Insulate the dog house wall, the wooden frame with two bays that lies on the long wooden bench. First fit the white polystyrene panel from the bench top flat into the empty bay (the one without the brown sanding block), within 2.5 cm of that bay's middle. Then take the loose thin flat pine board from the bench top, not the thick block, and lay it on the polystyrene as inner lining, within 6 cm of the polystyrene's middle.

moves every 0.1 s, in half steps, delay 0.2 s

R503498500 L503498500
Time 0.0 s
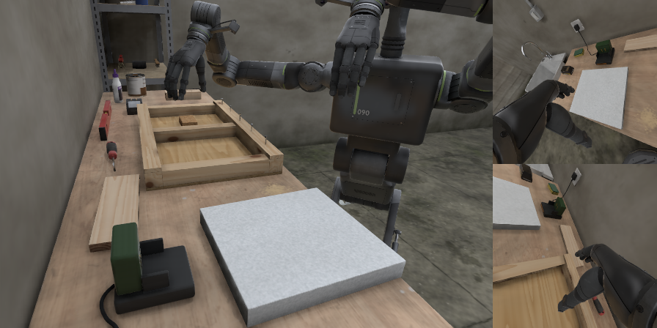C524 R462545472500600500456500410096t515488623i521606624m504606625r487607622l472604602e482542556 L549528416500600500545500590096t515512623i521394624m504394625r487393622l472396602e635490413

hold
R503500500500502497500
R504506495498506496500
R505512491496512492500e498522493
R507516488495516486500e497526490
R511518483495518484500e495530481
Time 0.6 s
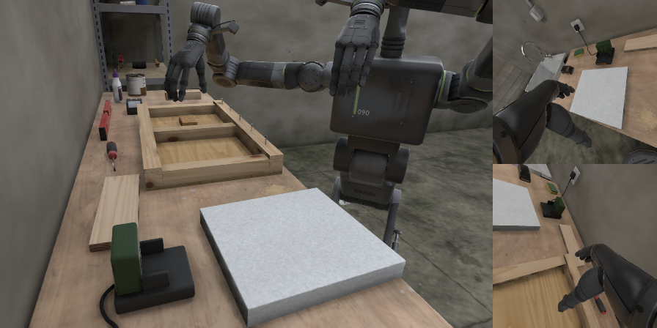C524 R462546472502600499453500412096t515488623i521606624m504606625r487607622l472604602e482543556 L549528416500600500545500590096t515512623i521394624m504394625r487393622l472396602e635490413

R514520475493520482500e494532478
R519524466493522479500e494536472
R525520458493522479500e493532467
R531516451495520481500e490530457
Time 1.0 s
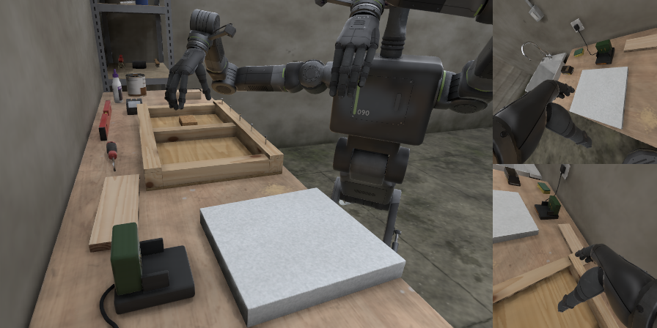C524 R464551467514599493442503419096t515488623i521606624m504606625r487607622l472604602e481548552 L549528416500600500545500590096t515512623i521394624m504394625r487393622l472396602e635491413

R536512444493520482500e490526451
R538504441493520482500e490518447
R541498438494518485500e490508447
R544494440496516489500e492502445
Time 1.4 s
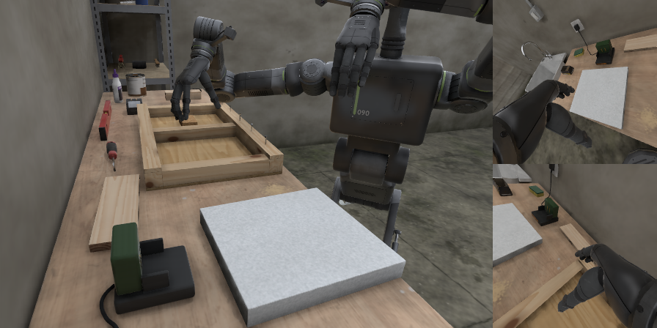C524 R471554456526595486431509428096t515488623i521606624m504606625r487607622l472604602e479554544 L549528416500600500545500590096t515512623i521394624m504394625r487393622l472396602e635491413

R544490443496514492500e492498448
R542486449495514494500e494494455
R538486458495512496500e496492459
R533486465497510498500e497488465
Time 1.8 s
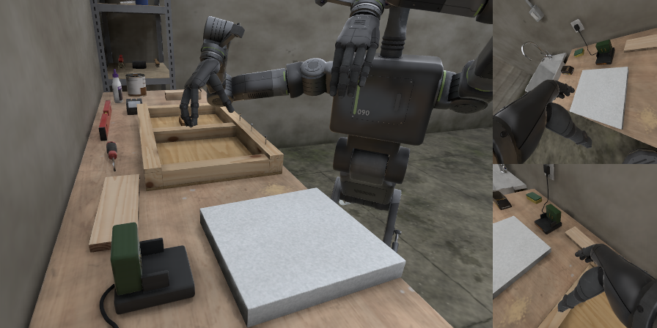C524 R479553444532593480424512436096t515488623i521606624m504606625r487607622l472604602e477555532 L549528416500600500545500590096t515512623i521394624m504394625r487393622l472396602e635490413

R526486472497506498500e497488478
R519488482498504499500
R512492491
hold
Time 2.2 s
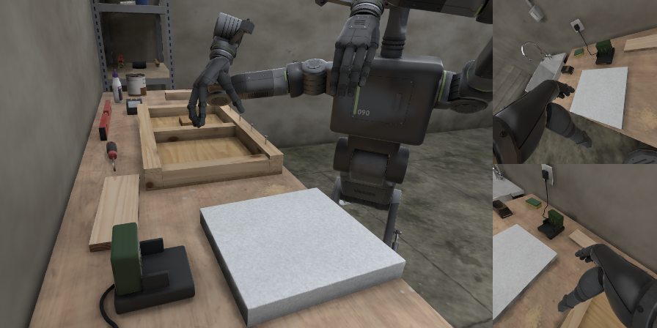C524 R485551436533591476420513441096t515488623i521606624m504606625r487607622l472604602e477553524 L549528416500600500545500590096t515512623i521394624m504394625r487393622l472396602e635490413

hold
R503498502
hold
hold
Li499500500m500510500r500504501
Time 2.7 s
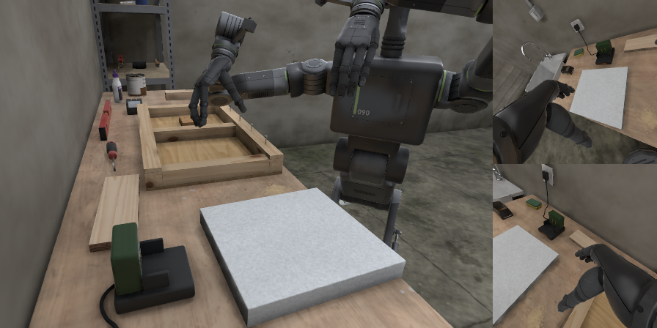C524 R486550436532591476420513442096t515488623i521606624m504606625r487607622l472604602e477552522 L549528416500600500545500590096t515512623i521394624m504394625r487393622l472396602e635490413

Li497500500m500534493r500524499l501512505
Li495500500m501555471r501558481l504543504
Li495500500m502550457r502560455l507563481
Lm502529461r503540449l506551456
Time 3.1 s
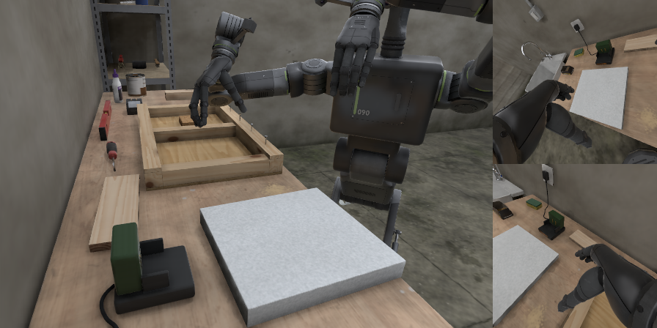C524 R486550436532591476420513442096t515488623i521606624m504606625r487607622l472604602e477553522 L549528416500600500545500590092t515512623i519394624m504416623r487408622l472402605e635490413

Lm501509478l503524456
Ll501502474
Lm500500494l500500494
Lr500499496l500499497
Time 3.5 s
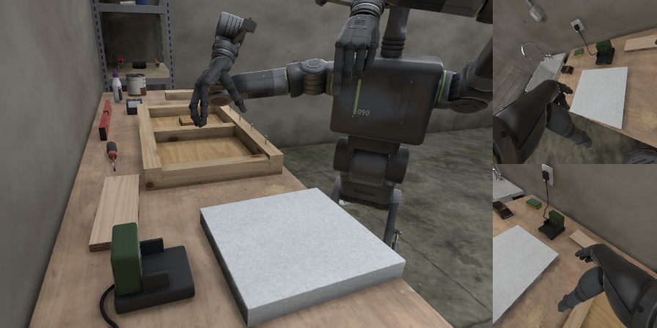C524 R486550436532591476420513442096t515488623i521606624m504606625r487607622l472604602e477553522 L549528416500600500545500590072t515512623i515395624m506456579r490460570l479462565e635490413

Ll500500498
R506500499499502502500 L502504494500502500500r500500498
R510504497500502503500 L502510484500506500500
R515512494504504505500 L504524465498510499500
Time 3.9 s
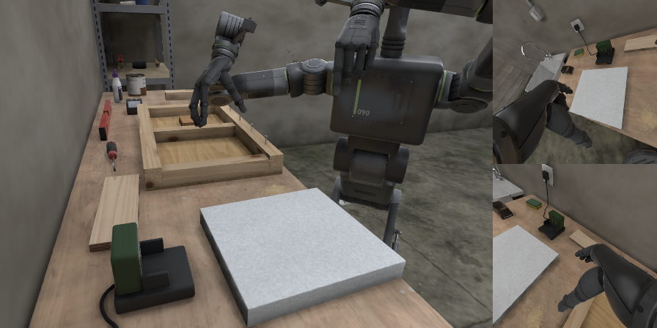C524 R486550436532591475420513442096t515488623i521606624m504606625r487607622l472604602e477553522 L549528416500600500545500589072t515512623i515395624m506456574r490460566l478461560e635490413

R521518489505506506500 L505536445498516499500
R528524484508508509500 L505550425497520498500
R529528482510510510500 L504556417496524499500
R532532482510510510500e502500471 L503560414496526499500
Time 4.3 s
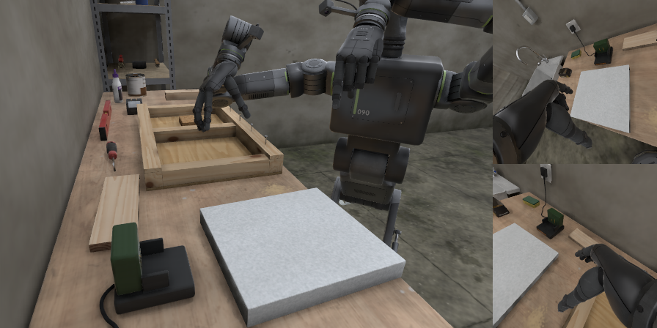C524 R488554434528593477417511445096t515488623i521606624m504606625r487607622l472604602e477553520 L549534407501600499552500585072t515512623i515395624m506456574r490460567l479461560e638495409

R531532483508510509500e502490474 L503560414497526498500
R531532483510510510500e501486473 L505560412497526498500
R532532485510510510500e503486467 L503560414496526499500
R533532483510510510500e505488461 L503562411496526499500
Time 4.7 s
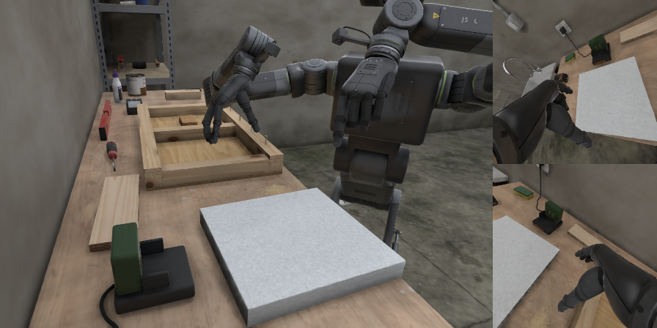C524 R494561430520596482413509452096t515488623i521606624m504606625r487607622l472604602e477553513 L549547389503600497567500574072t515512623i515395624m506456574r490460567l479461560e643506401

R532532482510510510500e506488459 L503560411496526499500
R532532482510508510500e508486461 L503560411496526499500
R531532483510510510500e509484459 L503560414496526499500
R531532483510510510500e512484456 L503560414494526498500
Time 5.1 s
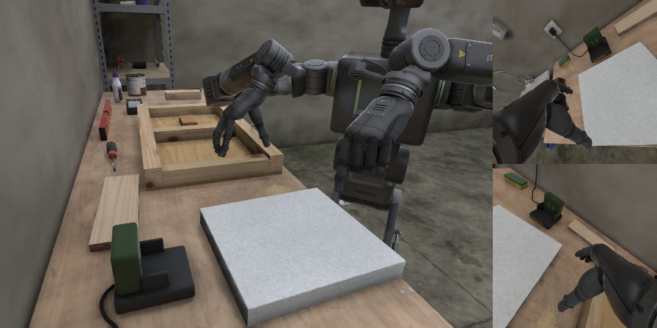C524 R500569426511599488409505459096t515488623i521606624m504606625r487607622l472604602e478551506 L549560370504600493580501560072t515512623i515395624m506456574r490460567l479461560e645518396

R531534483510510510500e513486454 L504560417495524496500
R528538484508508509500e512488461 L501560430496522499500
R523548487505506506500e512492469 L502566446497518500500
R516550489504504505500e506494482 L502562468497512500500
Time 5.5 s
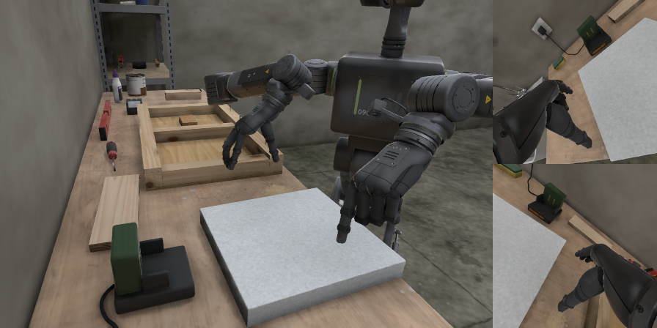C524 R506576423504600494406501466096t515488623i521606624m504606625r487607622l472604602e481547497 L549573351505599490590500544072t515512623i515395624m506456574r490460567l479461560e642528395

R511550493e504498488 L501558488
R505538496e502500494 L500542500
R503528500e501506498 L500528503
R503512500 L502510501
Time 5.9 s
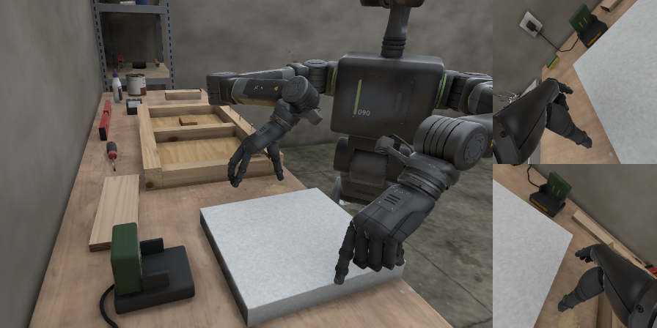C524 R508587421500600497405499468096t515488623i521606624m504606625r487607622l472604602e482546492 L549587345504599489593501537072t515512623i515395624m506456574r490460567l479461560e639537394

L502502501500502500500
hold
L502498501500500500500
hold
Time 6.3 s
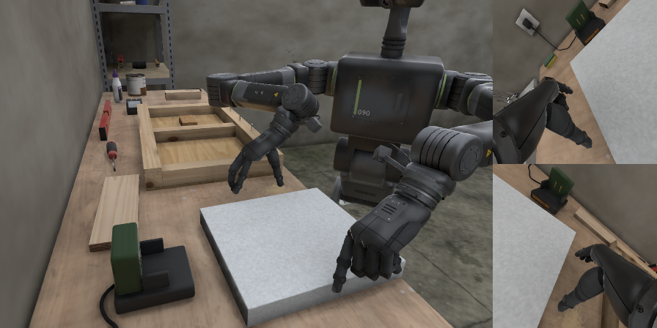C524 R508590420501600497405500468096t515488623i521606624m504606625r487607622l472604602e482547492 L549589345504599489593501537072t515512623i515395624m506456574r490460567l479461560e639539394

hold
L502496504
hold
hold
R503496502
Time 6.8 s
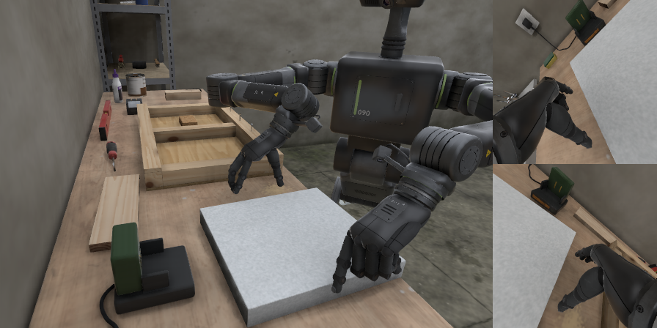C524 R508590420501600497405500468096t515488623i521606624m504606625r487607622l472604602e482547492 L548589345504599489593501537072t515512623i515395624m506456574r490460567l479461560e639540394

R503494502
hold
hold
hold
hold
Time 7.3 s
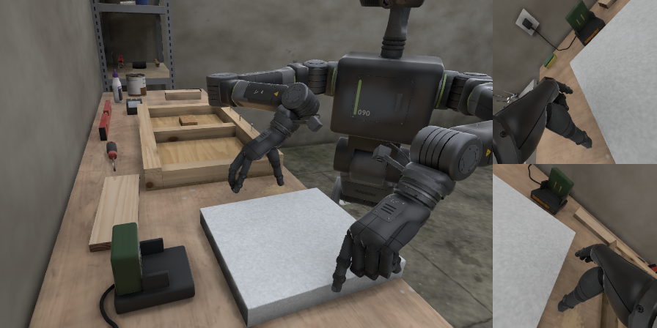C524 R508590421501600497405500468096t515488623i521606624m504606625r487607622l472604602e482547492 L548589345504599489593501537072t515512623i515395624m506456574r490460567l479461560e639539394

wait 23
R503506500 L502506504
R504516495 L501516506
R506526492 L498526509
R506528489 L496528512
R507520488 L496520515
R508506486 L498506516
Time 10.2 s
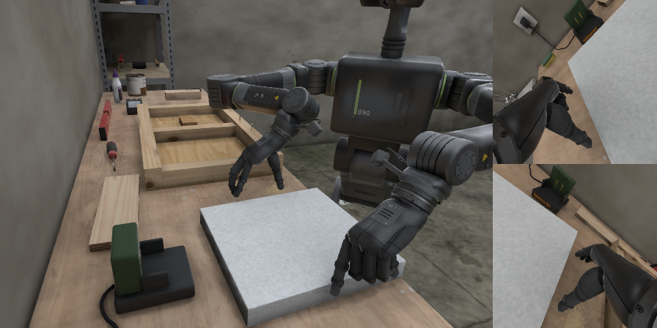C524 R509593420501600497405500468096t515488623i521606624m504606625r487607622l472604602e483548491 L548592346504599489593501537072t515512623i515395624m506456574r490460567l479461560e639541394

R507500488 L499500514
R503498490500496500500 L502498514503496502500
R493498489500490500500 L509498517509490505500
R483498487499482502500 L518498522517482508500e525494494
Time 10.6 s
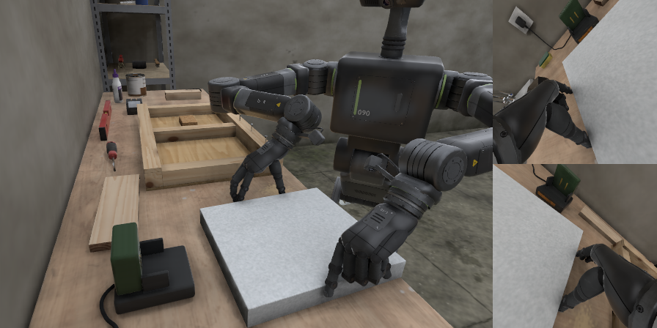C524 R510596417501600497405500468096t514488623i521606624m504606625r487607622l472604602e484550488 L547596349504599489593501537072t514512623i515395624m506456574r490460567l479461560e639542394

R477498484499476502500t503500500 L523498526521478512500t504500500
R475496483498474499500t504500500i502500500 L523498526523476513500i502499500
R475496480498474499500t505500500i503500500 L525498527523474513500t505500500
R475498480500474500500 L524498528522474514500t506500500i503499500
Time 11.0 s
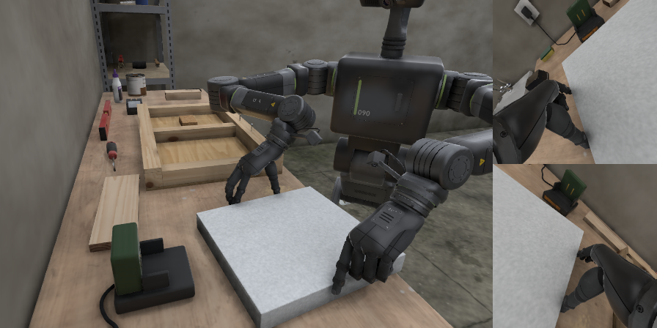C524 R506596414501600497409499458096t512488623i519606624m504606625r487607622l472604602e483549491 L550596352500600498588501547072t512512623i514395624m506456574r490460567l479461560e645542393

R478496480499474502500t505499500i503500500 L522498530521474516500
R480492480497476500500t505499500e495490514 L519494528521478516500
R488478483498482499500t506498500 L513478523514484511500t506500501
R496460489498488499500i503500500 L505462516509490507500
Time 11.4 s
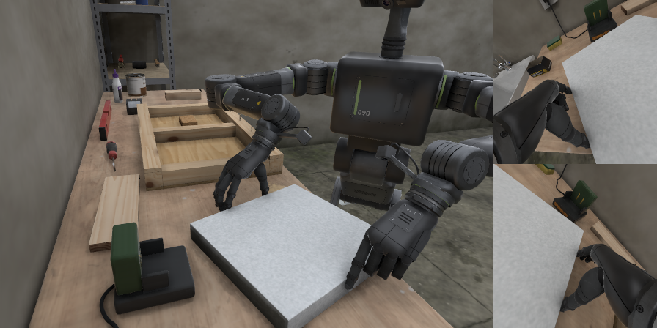C524 R500596411501600498419500442096t513489623i520606624m504606625r487607622l472604602e481549496 L555596357489599512577501563072t513512622i515395624m506456574r490460567l479461560e654543392

R501444496 L501444511t506500500
R504436498 L498436509t507499500i503499500e502470501
R506442499t506499499 L498442506e499470502
R508458499 L496458505t507499500
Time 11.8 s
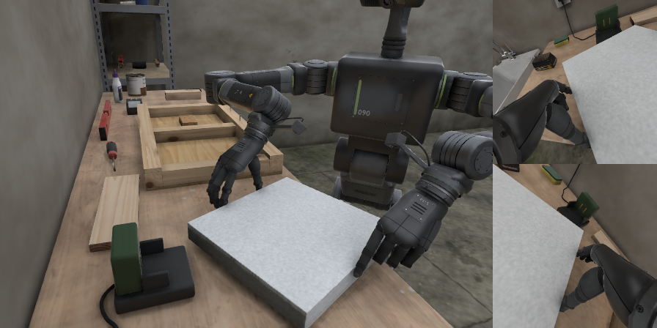C524 R498590408502600497424500435096t514488623i521606624m504606625r487607622l472604602e480545497 L557590360482597518572500570072t514513623i515395624m506456574r490460567l479461560e659541392

R507476498 L496476505
R507488498t507498499i501499500 Lt508499500i502500500
Rt504498500i501498501 Lt509498500i502501500
Rt504499500i501497501 Lt508497501i502502500
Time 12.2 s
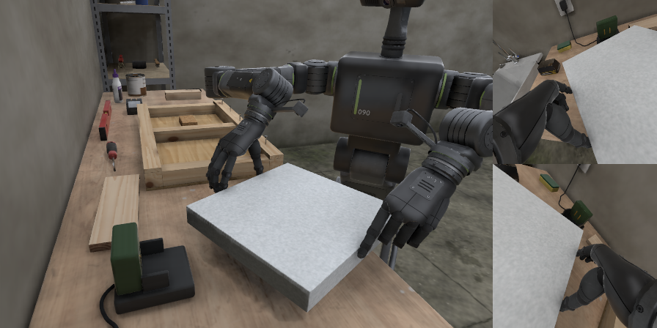C524 R498581408502600497424500435096t515488622i522606624m504606625r487607622l472604602e480542497 L558581360482597518572500569072t515512622i516394624m506456574r490460567l479461560e659536392

Rt507499500i501496501 Lt506497501i501502501
Rt507500499i502495501 Lt507496501i501503501
Rt506501500i502495502 Lt505496501i501505502
Rt503501500i502495502 Li501506502
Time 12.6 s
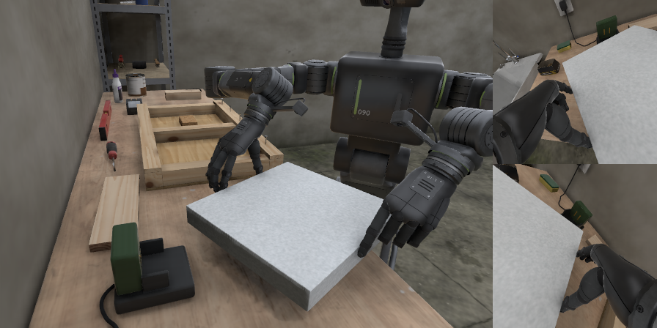C524 R498581408502600497424500435096t514487622i521604624m504606625r487607622l472604602e480542497 L558581360483597518572500569072t516513622i516395624m506456574r490460567l479461560e659536392

Rt504502500i501494502 Lt501495501i501506502
Rt499503500 Lt503495501i501506502
Rt504503501 Lt500496501i501505501
Lt502498501
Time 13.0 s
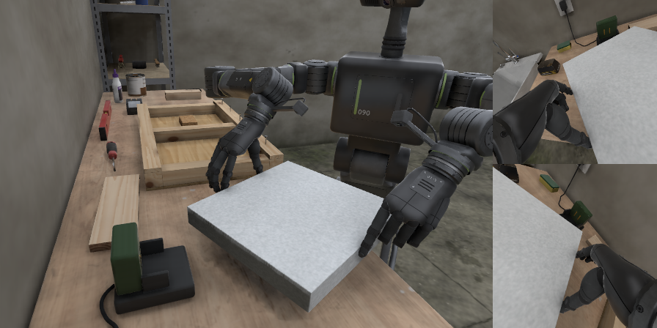C524 R498581408502600497424500435096t514487622i521602625m504606625r487607622l472604602e480542497 L558581360482597518572500569071t516513622i515398625m506456574r490460567l479461560e659536392

Rt506502501i502498500 Lt499498500
Rt507503501i502499500 Lt504499500i503501500
Rt506503501 Lt504499500
Rt501503501i501499500 Lt502499501i503502501
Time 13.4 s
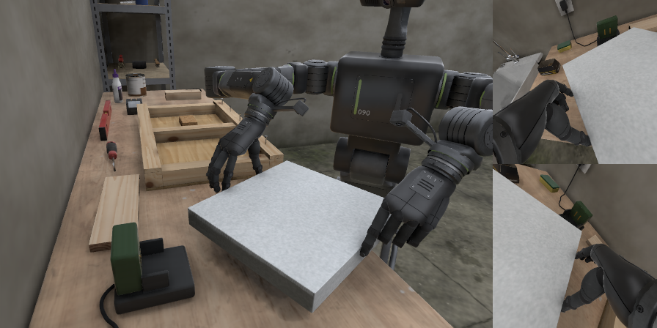C524 R498581408502600497424500435096t512489622i521598626m504606625r487607622l472604602e480542497 L557581360482597518572500570065t515510623i514402626m506456574r490460567l479461560e659536392

Rt506502501 Lt503498501i503503502
Rt504502501 Lt504499501
Rt506502500i501497501 Lt506499500i503503501
Rt502503500i501496501 Lt503499500
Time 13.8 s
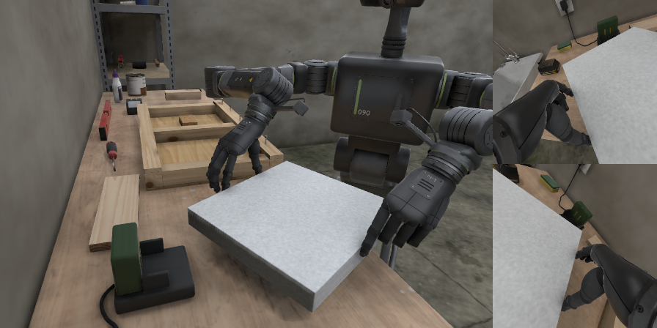C524 R498581408502600497424500435096t512490622i521599626m504606625r487607622l472604602e480542497 L557581360482597518572500570065t515509623i515402625m506456574r490460567l479461560e659536392

Rt505502500 Li503500500
Rt506502501 Lt503499500i503499500
Rt507502501i501496501 Lt503500500
Rt506502501 Lt502500500
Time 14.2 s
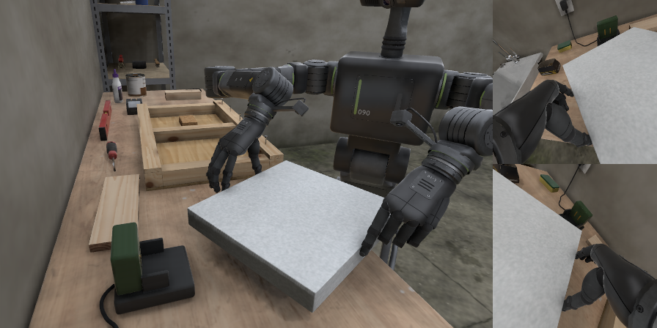C524 R498581408502600497424500435096t512490622i521598626m504606625r487607622l472604602e480542497 L557581360482597518572500570064t517509623i515403626m506456574r490460567l479461560e659536392

Rt504502501i500496501 Lt502500500i502499500
hold
Rt506502501
Ri501497501
R504494501t507502501 L497494508i502499500
R504488505 L493488512500502503500
R499480514500502500500t504502500i502498500 L488480519
R495466529500504500500t506502500i502499500 L482464529502504504500i502499500
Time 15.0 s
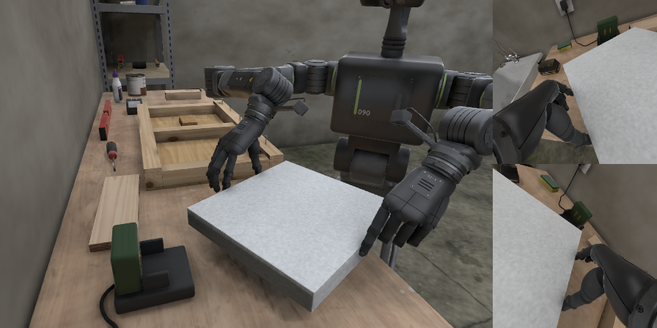C524 R498581409502600497424499435096t512490622i520596627m504606625r487607622l472604602e480542497 L557581360482597518572500570065t516508623i516401626m506456574r490460567l479461560e659536392

R490452543499504502500i502500500 L474450540502506504500
R483444558497506500500 L465446554504508505500i502498499
R479446572498508499500i501500500 L457448565505510506500
R474460586498508499500t505501501e487484576 L451460576507510508500i502498499e472480504
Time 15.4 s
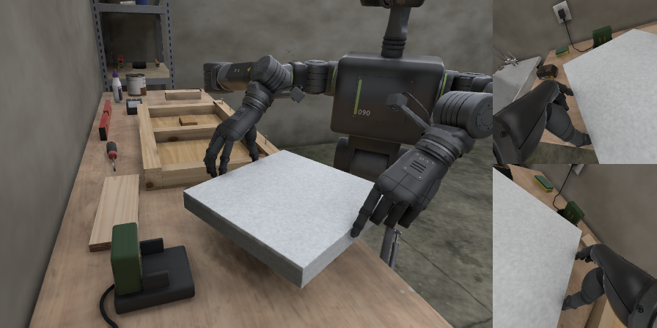C524 R495574415501600497423499436096t513491622i521597626m504606625r487607622l472604602e479540502 L554574365481596520573501568065t516508623i515401626m506456574r490460567l479461560e658534393

R469472595500510500500i501500500e490486588 L446472582507512508500
R466482603500510500500t506500500 L441482589507512508500i503500501
R465488607499510502500 L438490593508512509500i503501501
R467492608499512502500t504500500 L439492595508512509500i503502501
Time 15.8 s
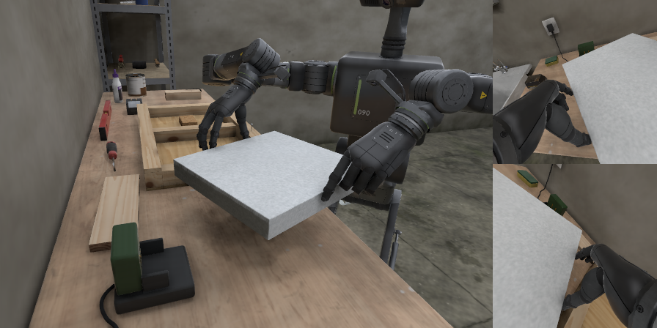C524 R488567434501600496419498442096t512492623i521597626m504606625r487607622l472604602e476537518 L544567380478594525577501563065t516508623i515400625m506456574r490460567l479461560e653530393

R468492609500512500500t506500500 L440492597510514510500
R467492608500510500500t506501501 L439492595510514510500e447500510
R467492608499510502500 L438494596508514509500i503502501
R467494608497512500500t504501500 L438494596508514509500
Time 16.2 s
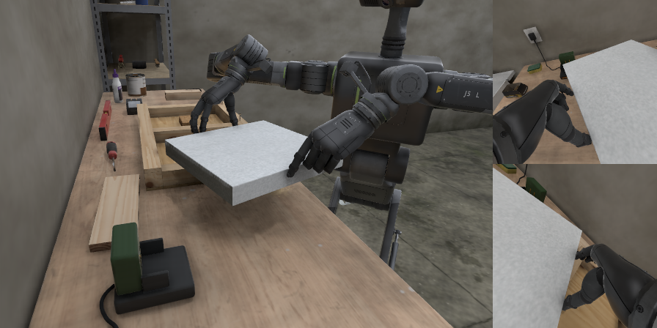C524 R480566456500600495414497448096t512491622i521597626m504606625r487607622l472604602e478538542 L531565399475591532582502557065t516508623i515401625m506456574r490460567l479461560e644531394

R467496608499512502500t506500500 L437496598508514509500i502503501
R467498608499512502500t504501500e566516607 L437498598509514507500
R467500608499510502500t506500500e576522602 L438500599509514507500i503503501
R467500608497510500500t507501500 L437502598509514507500
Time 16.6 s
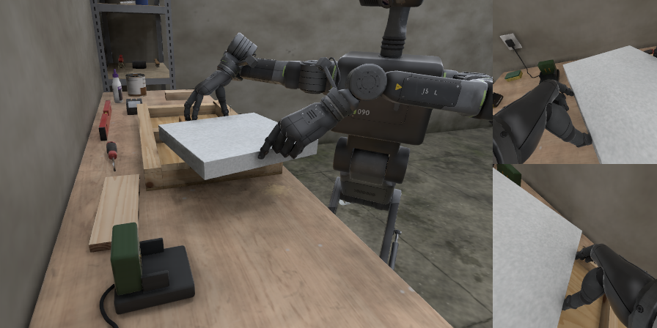C524 R472565479498600494411496455096t512491622i521597626m504606625r487607622l472604602e488539567 L518565417473588539586504550065t517508623i515402626m506456574r490460567l479461560e632531397

R465500607499512502500t506501501 L436500599508514506500e426506536
R466500605499512502500t504501501 L436498599508514506500e424502542
R467502604499512502500 L438500599508514506500
R467504601499510502500t505501500i502501500e578526550 L438504596508514506500
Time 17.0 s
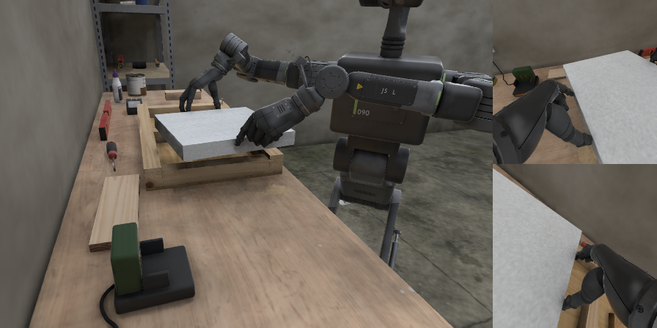C524 R465566499497600493408495462096t512491622i521597626m504606625r487607622l472604602e504543586 L507565434474585546590504544065t517509623i515402626m506456574r490460567l479461560e619533402

R470506591499510502500t507500500 L443508590508512506500
R476516577499508502500t507500500 L451516576506510505500
R482524559499506502500 L462524562505510504500
R489530537500504500500t504500500 L476530544
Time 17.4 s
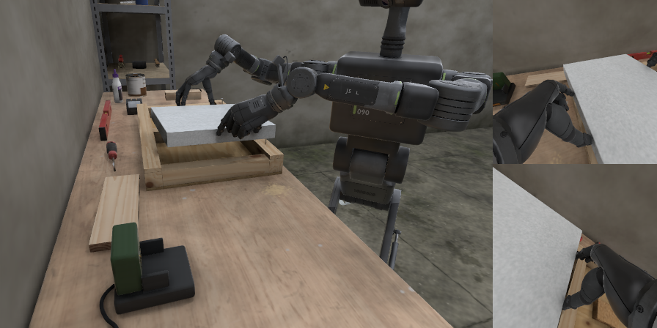C524 R457568523496600493405494470096t512491623i521598626m504606625r487607622l472604602e520547596 L493567455475581552593505537065t517509623i515402626m506456574r490460567l479461560e605536412

R493532522500504500500t506500500 L484532531503506502500
R498524509t502501500 L490524520i504502501
R500514503t506500500i502501499 L495516514
L500506510
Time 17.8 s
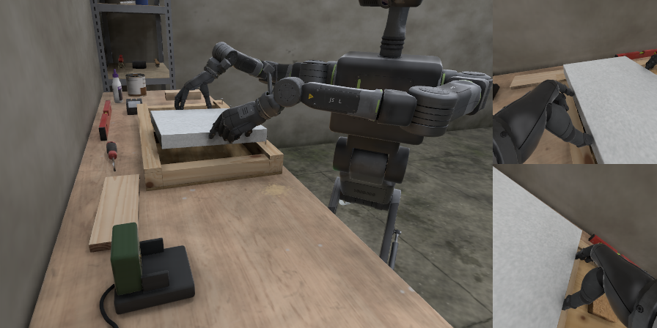C524 R454574532496600492404494473096t512491623i521598626m504606625r487607622l472604602e528549600 L488573462476580554594506534065t517509623i515402626m506456574r490460567l479461560e599541417

Rt507500500
Rt506500500i501499501 Li503501500
Rt507500500i501498501
Rt504500500i501497501 L499498507
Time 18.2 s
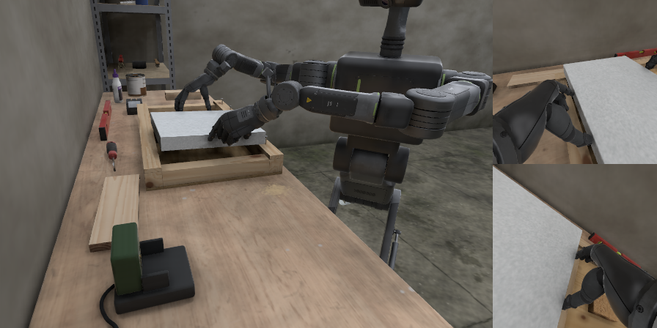C524 R454575532495600493404493473095t512492623i521598625m504606625r487607622l472604602e529550600 L488575463475580554594506534065t517509623i516402626m506456574r490460567l479461560e598542418

Rt506500500i501499500
R505498494
Rt502501500 Li503502501
Rt506500501i502499501 Li503503501
Rt505500501i502498501
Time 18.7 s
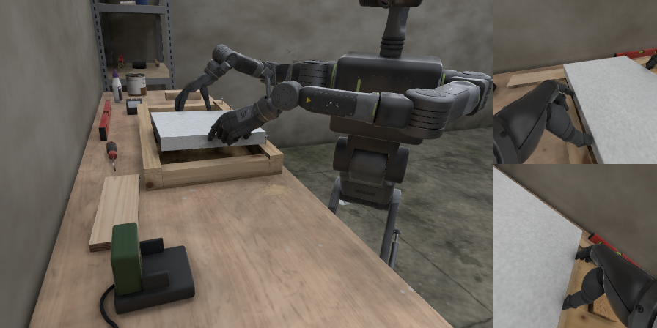C524 R454576532495600493404493473095t512491622i520597626m504606625r487607622l472604602e529550600 L487575463476580554594506533065t517509623i516401625m506456574r490460567l479461560e598542418

Rt507500500i502499500 Li503504501
Rt507500500
Ri502501500
Ri502500500 Li503504501
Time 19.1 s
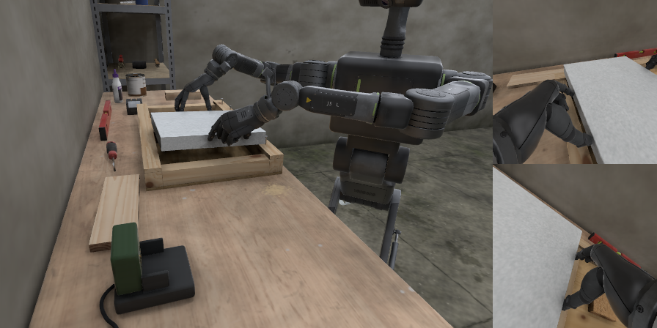C524 R454576533495600493404493473096t512491623i520597627m504606625r487607622l472604602e530550600 L487575463475580554594506533065t517509623i516402625m506456574r490460567l479461560e598542418

Rt506501500
Rt504501500i502500500 Li503505502
Rt506501500i502500500
Rt502501500
Rt506500500
Rt507500501 Li503503501
